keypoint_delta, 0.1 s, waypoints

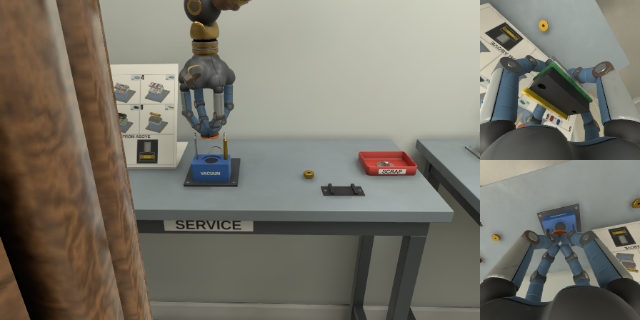R -83 319 867, -1 100 0, -50 0 86, 7, tips 0 -13 177, 14 -1 177, 0 13 178, -14 0 177. L -435 300 916, 0 100 0, -5 0 -100, 36, tips 0 32 176, 51 1 178, 0 -24 172, -52 1 177. Base. Camera 465, -1 43 90, 100 2 0

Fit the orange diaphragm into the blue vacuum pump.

R499534501499499507506499494t500516490i475501483m500474482r525501483 L500498500500501515498501485t500493497i470502487m500503498r529504489 B500500500
